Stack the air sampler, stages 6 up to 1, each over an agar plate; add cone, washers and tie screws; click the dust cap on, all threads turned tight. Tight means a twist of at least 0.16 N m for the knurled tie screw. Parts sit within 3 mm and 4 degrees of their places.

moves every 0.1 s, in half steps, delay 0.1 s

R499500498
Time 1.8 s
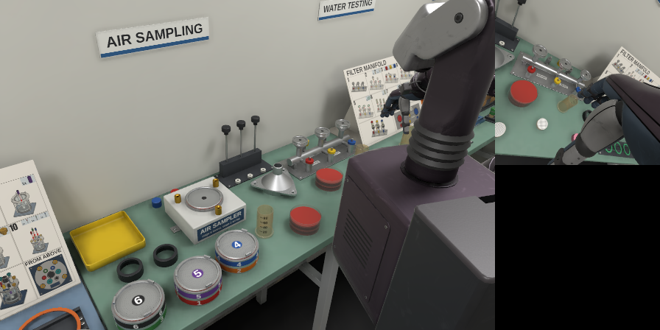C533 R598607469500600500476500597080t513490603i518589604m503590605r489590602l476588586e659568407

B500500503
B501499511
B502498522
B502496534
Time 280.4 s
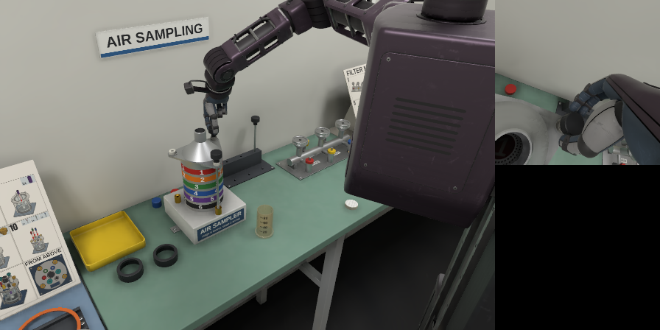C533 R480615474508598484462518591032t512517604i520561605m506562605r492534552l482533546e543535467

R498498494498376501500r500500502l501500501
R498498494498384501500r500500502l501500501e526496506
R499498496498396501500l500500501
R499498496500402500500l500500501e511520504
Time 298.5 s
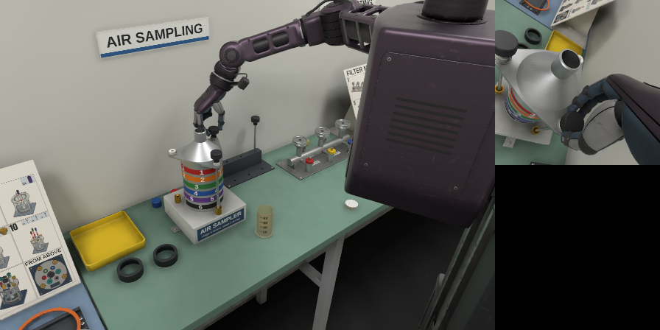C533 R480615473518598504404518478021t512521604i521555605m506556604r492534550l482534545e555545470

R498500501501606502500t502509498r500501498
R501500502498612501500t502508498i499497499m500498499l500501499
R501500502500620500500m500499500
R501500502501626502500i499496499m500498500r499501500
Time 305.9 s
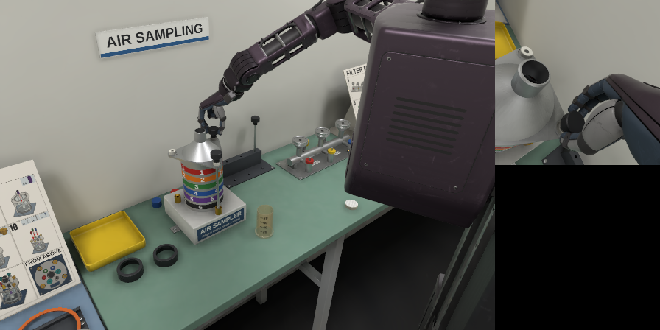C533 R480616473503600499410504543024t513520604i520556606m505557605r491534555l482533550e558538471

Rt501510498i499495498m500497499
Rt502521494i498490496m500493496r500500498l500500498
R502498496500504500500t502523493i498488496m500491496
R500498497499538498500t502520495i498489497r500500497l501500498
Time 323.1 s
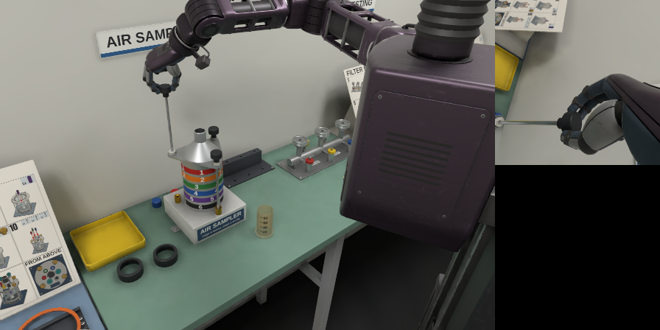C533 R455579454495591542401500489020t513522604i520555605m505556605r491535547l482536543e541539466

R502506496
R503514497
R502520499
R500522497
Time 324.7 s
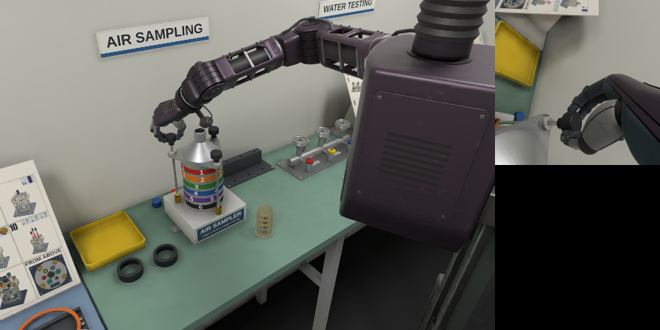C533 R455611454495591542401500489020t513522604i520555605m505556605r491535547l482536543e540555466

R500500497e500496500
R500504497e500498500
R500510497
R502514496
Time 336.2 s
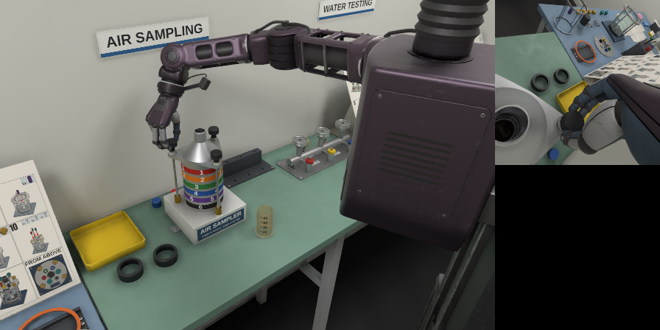C533 R455614455509598515450518415022t513522604i520557605m505557604r492534553l482533548e524555456

R500500497500516500500r500500498
R499500498502548499500r500500498l500500498e524488519
R497500500503588500500t502518494r500500498l500500498
R498500501501614502500t502517495i499493498m499493498r500500498e544456533
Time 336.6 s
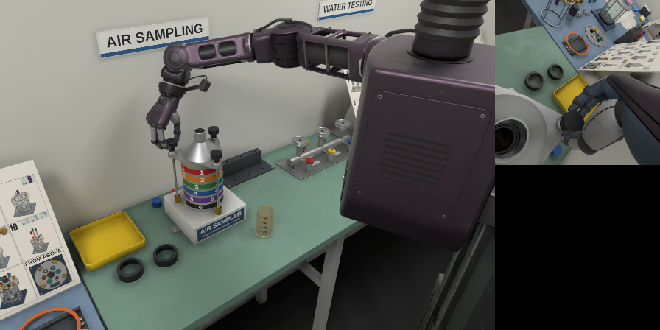C533 R455615455513598514433518428021t513522604i520556605m506556604r492534551l482533546e526555458

R498498501500616503500t501515496i499494499m499494499r500500498l500501498
R498498501498612501500t501514497i499495499m499495499r500501498
R498500501498610501500t501512497
R498500501498608501500t501511498i499496499m500496499l500501499e499488498
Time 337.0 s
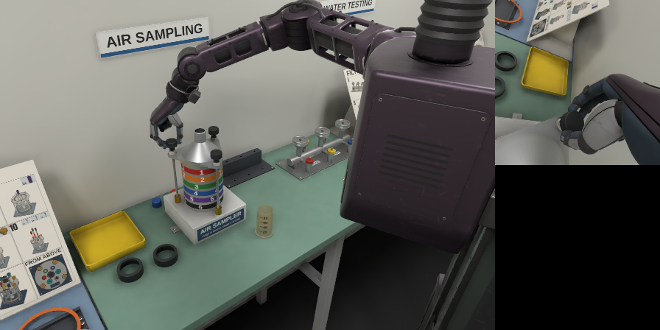C533 R455615455518598502402518494022t513522604i520557605m505556605r492534548l482534544e532546462

R501500502500614500500t501509498i499497499m500497499r499501499
R501500504500624500500t501508498
R503500503501632502500m500497499r500501499
R503500503501634502500r500501500e447498463
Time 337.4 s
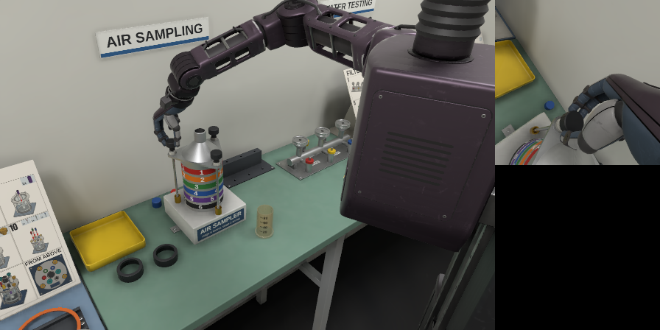C533 R455615455514598489426518565023t513521604i520557605m505556605r491535547l482535543e530543460

R504500502500634500500t501512497i499496499m500496499e439482450
R506500500500630500500e430470437
R504498499501606502500t500506499i500498500m500499500e443474443
R503498500503566500500t500499500i500501500m500501500e462484459
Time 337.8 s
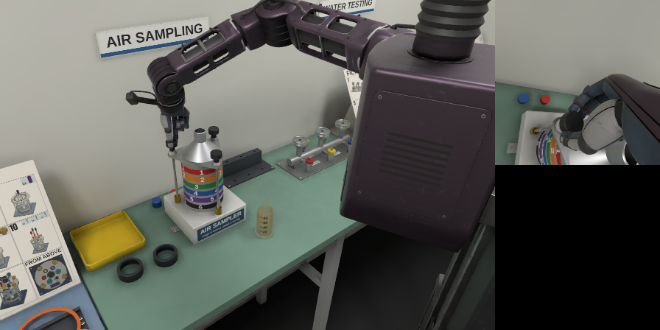C533 R455615455500598483503517598022t513521604i520556605m505556605r492536547l482535543e518541452

R503498500500522500500t500497500i500503500m500503500
R502498499500492500500t501497500i500505500m500505500
R499500498500450500500i500503500m500504500
R497500497500408500500
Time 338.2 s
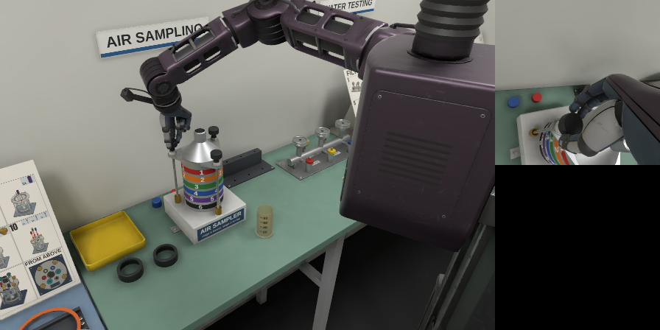C533 R455615456497599483515517597030t513517605i520560605m505560605r491536547l482535543e514538447

R498498494499378498500e557504554
R498496494499368498500
R498498494500368500500i500501500m500501500r500499502l500499502
R496500493498368501500r500499504l500499503
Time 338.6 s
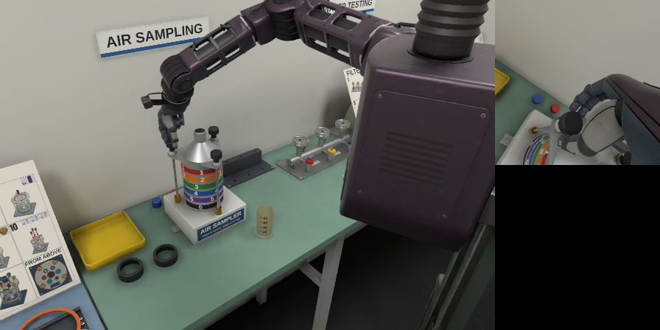C533 R455615455511598486441518579031t513517605i520560605m505561605r491536547l482535543e523538455

R498500491498376501500r500499503l501498503
R498498494498386501500i500501500r500499505l501499504
R499498496501390502500r500499504l500500503
R500498494501390502500r500499504
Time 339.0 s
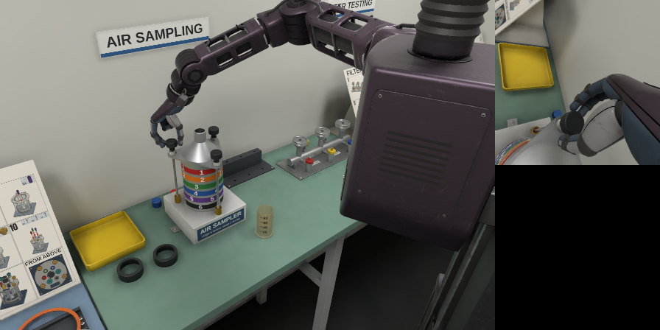C533 R455615455518598498402518511032t513517605i520562605m505562605r492534553l482533547e531542461

R503498495500390500500r500500502l500500501
R503498495500384500500l500500501
R502500493500378500500t500504500i500498500m500497500l501499502
R502500493500400500500t500505500i500496500m500495500
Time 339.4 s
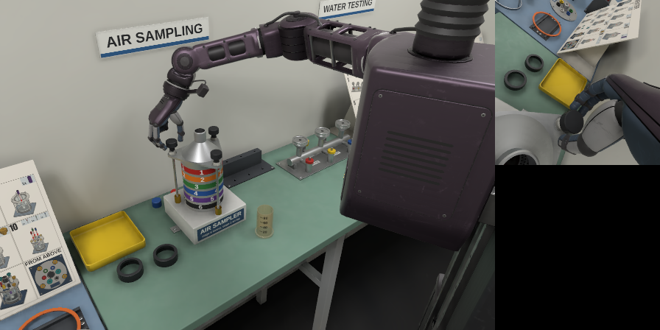C533 R455614455514598511421518441032t513517605i520562605m505562605r492534555l482533549e531551461

R502500493500436500500t499505500
R502498496501472502500t499500500i500496500m500497500
Rt500504499i500501500m500499500
Rt501511497i500498499m500497498r500500498l500500498
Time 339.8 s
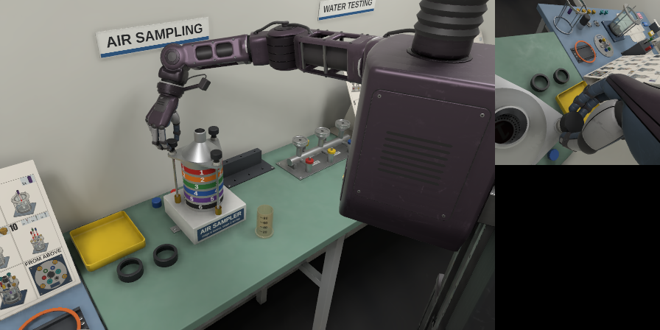C533 R455615454509598515450517415025t513519605i520558605m505557605r492534555l483532550e524556456

Rt501516496i499496499m500494498
Ri499495499m500494498r500500497
R502498496500504500500i499494499m500493498l501500498
R500498497500512500500t501516495m500492497r500500498
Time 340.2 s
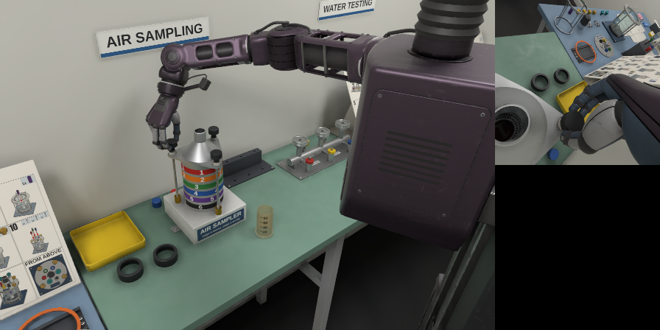C533 R455615455509598515450518415022t513522604i519557605m505557605r492534553l482533548e524556456

R499498498502536499500t501516496r500500498l501500498
R497498500502576499500t501513496i500496499m500494498r500500498l500500498e536478527
R498498501501608502500r500500498l500500498
R498498501500618503500t501514496r500500498l500500498
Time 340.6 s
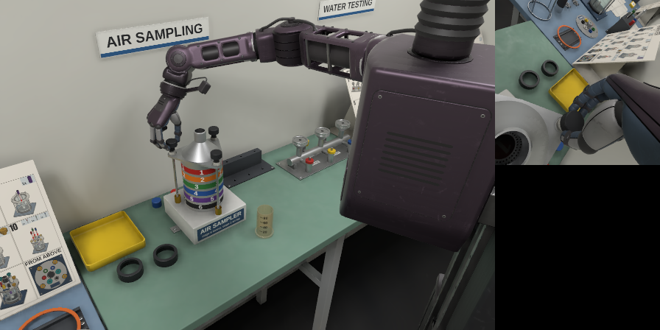C533 R455615455514598512425519437022t513522604i520557605m505557605r492534551l483533546e528554459

R498498501498616501500t501515496i499494499m499493498r500500498l500501498e520448511
R498498501498612501500t502517495i499493498m499491497r500501498
R498498501500610500500t501518495i499492498e493468495
R498498501500616500500i499493498l500501499
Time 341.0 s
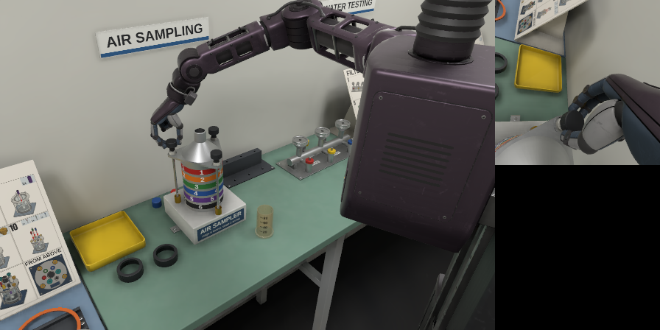C533 R455615455518598499402518507021t513522604i520557605m505556605r492534548l482534544e532545462

R500498503500624500500t501517495m500492497r499501499
R503498503501630502500
R503498503501634502500t501515496i499495499m500494498l500501500e447494463
R504498502501636502500t501514496r500501499e438490453
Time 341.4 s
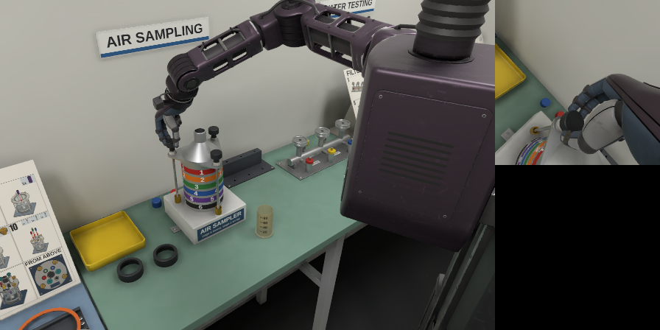C533 R455615455511598486438518577021t513522604i520556605m505556604r491535547l482534543e528543459

R504500502500634500500i499496499m500495498e432478440
R504498502500612500500t501507498i499498499m500498499e435478440
R503498500502576499500t500501500i500501500m500500501r500499500
Rt501499500i500503500m500502500
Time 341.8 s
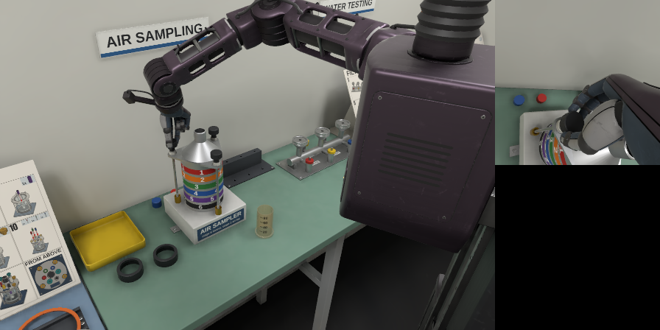C533 R455615455497599483512517598023t512520604i520556604m505556604r491536547l482535543e516539449

R502498499499500498500t501497500i501505500m500504500
R500498500499460498500i500503501
R499498498500416500500i500501500m500503500e535482531
R498498494500384500500e550492546
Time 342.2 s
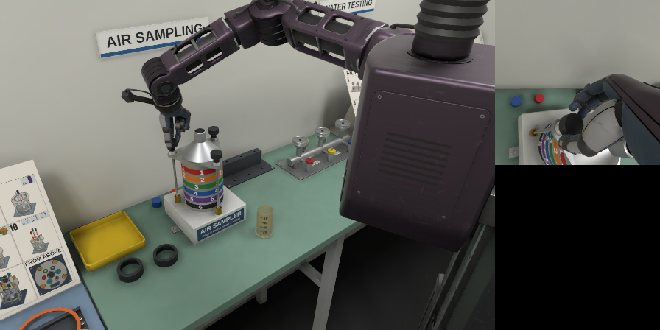C533 R455615456500599483504517598031t512516605i520561605m505560605r492535547l482535543e515539448

R499498493499370498500
R498498494499368498500r500500501l500499501
R498500494500370500500i500501501m500501501r500499503l500498502
R498500494500374500500i500502501r500501504l501497503
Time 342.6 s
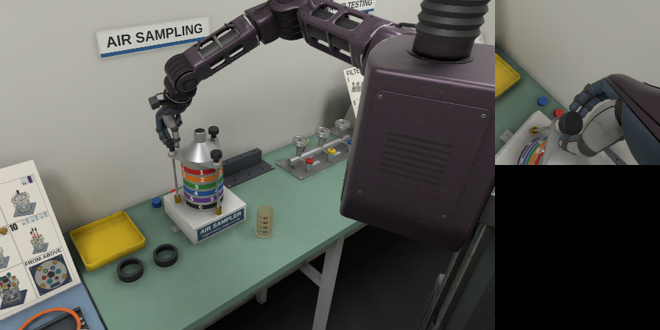C533 R455615455514598488428518567031t513517604i520560604m505560605r492535548l482535543e525538457

R500500494498384501500m501501500r500499505l501499504
R500498494498390501500
R500498494500394500500r500499503l500500502
R500498494500394500500
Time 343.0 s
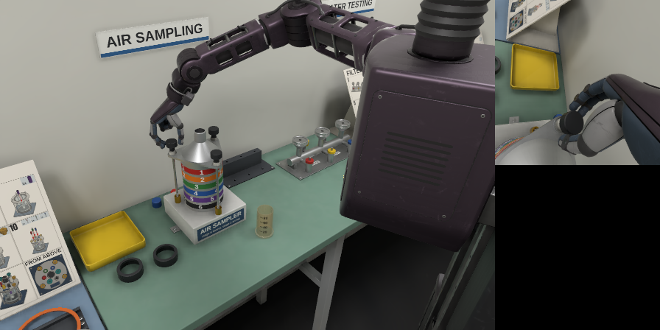C533 R455615455518598501402518497032t513517604i520562605m505562605r492533553l482533548e532543462

R502500493500388500500r500500502l500500501
R503500495500380500500l500500501
R505500493500392500500t500505500i500495500m500496500l500500502
R502498493500426500500
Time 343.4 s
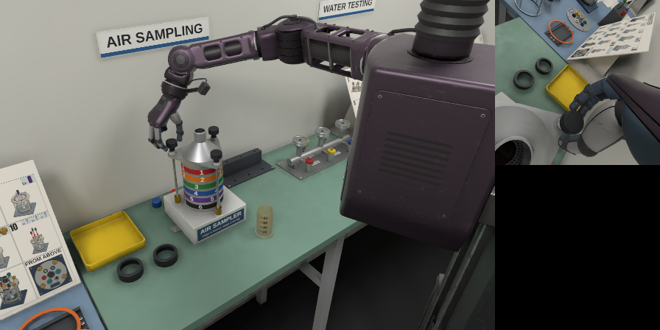C533 R455615455513598513431518430032t513517604i520561605m506562605r492533555l482533549e529553460

R502498496501464502500t500505500m500496500
R502498496501486502500m499500500
Rt500510498i499496499m500497499r500501499l501501499
Rt501517495i499492498m500494498r500500497l501500498
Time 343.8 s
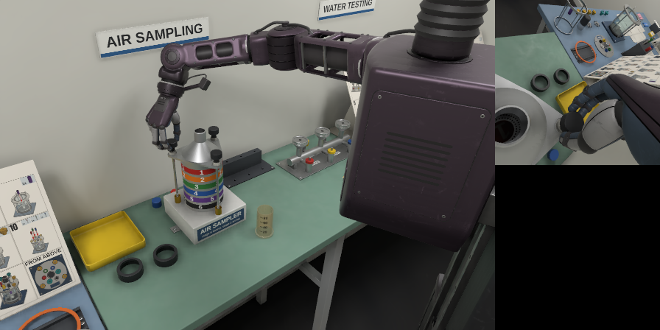C533 R455615454509598515450517415025t513520605i520557606m505558605r492533555l482533550e524556456

R500500497t502519494i499491497m500492497l501500498
Rt502519494i499490497m500491497r500500498l501500498
Rt501517495m499492498r500500498l501500498
R500498497500506500500i498491498r500500498l500500498
R500498497500514500500t501516495i498492498m500494498r500500498l500500498
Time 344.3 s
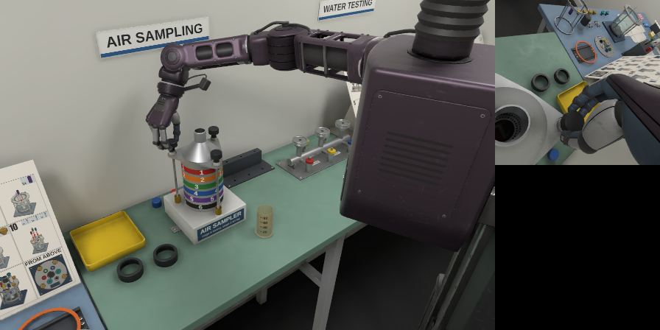C533 R455615455509598515450518415021t513522604i521556605m505557604r492534552l483533547e524556456

R499500498502544499500t501514496i499494498m500495498r500500498l500500498e523486517
R497500500502586499500t501512497i499494499m500496499r500500498
R498498501501612502500t501511497i499495499m500497499r500501498l500501498e544458533
R498498501500616503500
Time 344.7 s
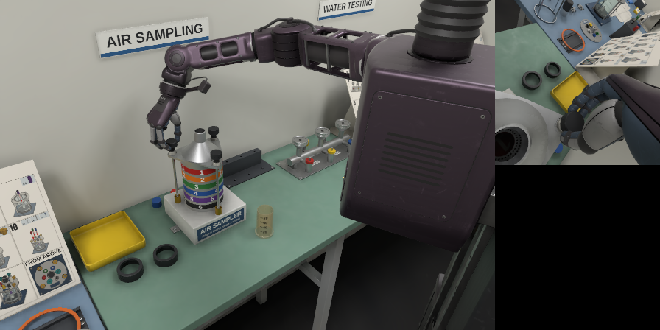C533 R455615454514598513428519433022t513521604i520556605m505556604r492533550l482533545e528553459

R500500503498612501500t501510498
R500500503498610501500t501509498i499495499r500501499l500501499
R500500503500608500500e497480497
R500500503500614500500e489502494
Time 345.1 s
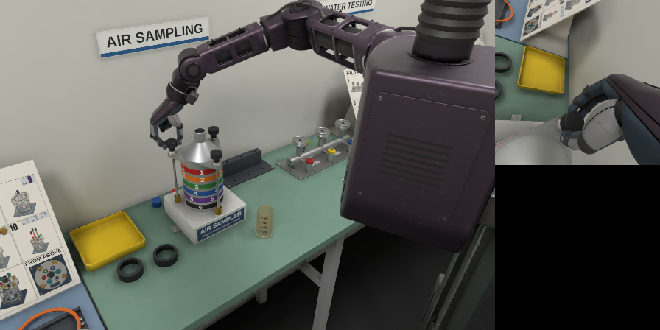C533 R455615455518598500402518501022t513521604i520556605m505557605r492535548l482534543e532544462

R501500504500622500500r499501499
R503498503501630502500e459498474
R504498502501632502500e447490463
R504500502501634502500e436480450
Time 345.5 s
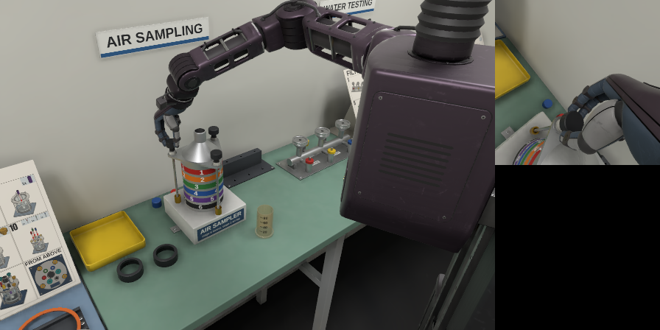C533 R455615455513598487432518571022t513521604i520556605m505557604r491536547l482535543e528544459

R506500500500632500500m500498500e431472438
R504498499500608500500t500505499i500498500m500499500e439476442
R504498499502570499500t500501500i500501500m500501500e459482456
R503498500500528500500t500498500i500503500m500503500
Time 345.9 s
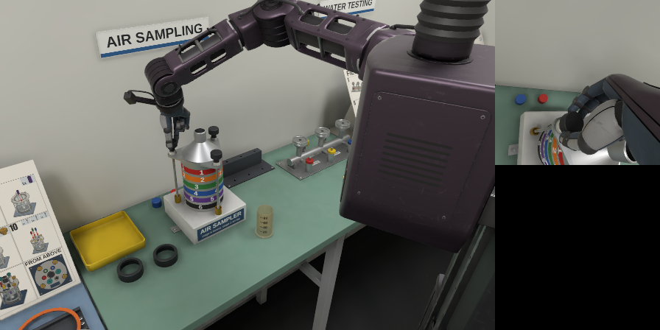C533 R455615455499598483508517598023t513520605i520556605m505556605r491536547l482535543e516540449

R502498499500496500500t501497500i500505500m500505500
R499500498500454500500t501497500m500503500
R497500497500410500500i500503500
R496498495500380500500e556500552
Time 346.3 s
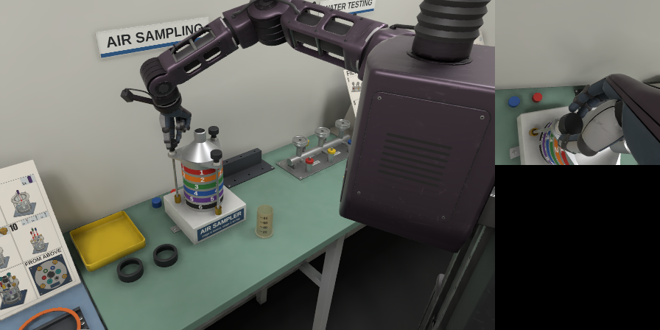C533 R455615456499599483511517598031t513516605i520560606m505560605r491536547l482535543e515538448

R498496494500370500500t500500499i500502500m500501500r500499502l500499502e565514557
R498498494500368500500t499501500i500501500r500498505l500498504
R498500494500368500500r500500504l500499503
R496498493498374501500r500500502l500500502
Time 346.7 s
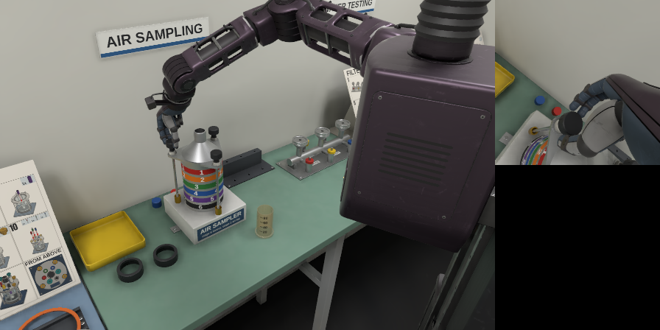C533 R455615455513598487434518573033t513516604i520562606m505561605r491534549l482534545e526540458

R499498493498384501500m500501501r500500502l501500501e528522521
R500498494498392501500l501500501
R500498494500392500500l500500501
R500500494500390500500r500500502l500500501
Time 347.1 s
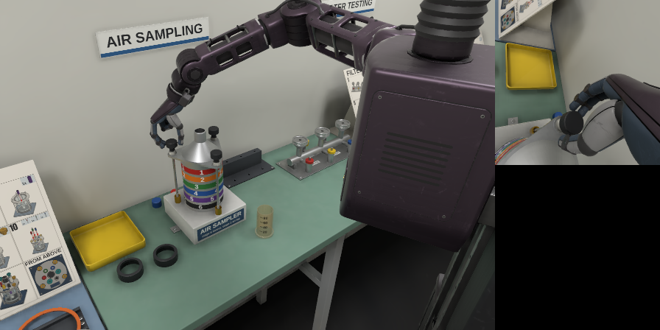C533 R455615455518598500402518504033t513516605i520562606m505562605r491534552l482533547e532544462

R502500493500382500500l500500501
R503500495500376500500t500503500i500497500m500497500r500500502l501500502
R503498492501398502500t500506500i500494500m500494500
R502498493500434503500t500503499i500498499m500498499
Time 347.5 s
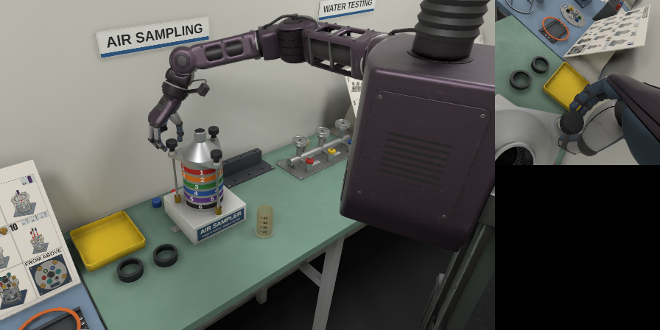C533 R455615455514598512427518434032t513517605i520562606m505562606r491534554l482533549e528554459

R502498496501468502500t501509498i499495499m500495498r500500499
Rt501516495i499493498m500494497r500500497l500500498
Rt502522494i499490498m500491497
Rt501520494
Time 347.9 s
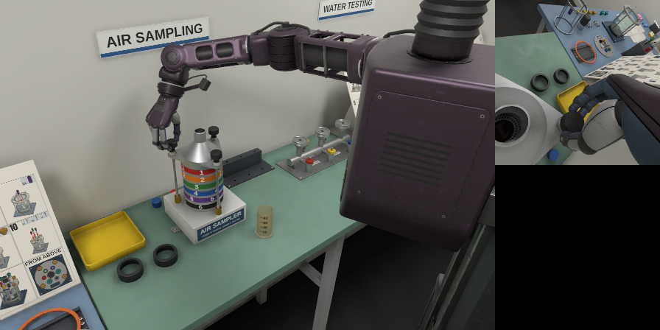C533 R455615455508598515450517415023t513521604i520557605m505557604r491534554l482533549e524556456

Rr500500498l501500498
R502498496500504500500r500500498
R500498497500512500500t501518495i498492498r500500498l501500498
R500498497502532499500t501516495i499493498m499493498r500500498l500500498
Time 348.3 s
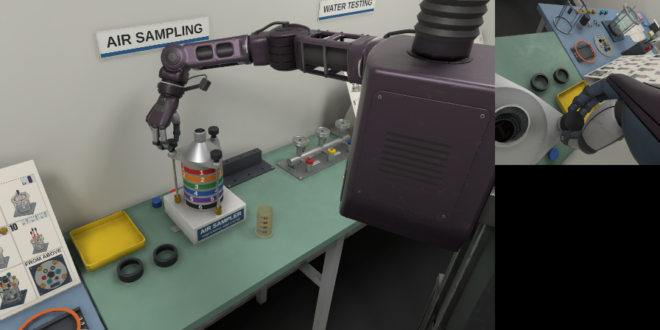C533 R455615455509598515449517416022t513522604i520556605m506557604r492534551l483533546e524556456

R499500498502572499500t502515496i499494498m499494498r500500498e535476525
R497500500501606502500t502513497i499495499m500495499r500501498l500500498
R498498501501618502500t502512497m500496499r500501498l500501499
R498498501498616501500t501512497l500501499
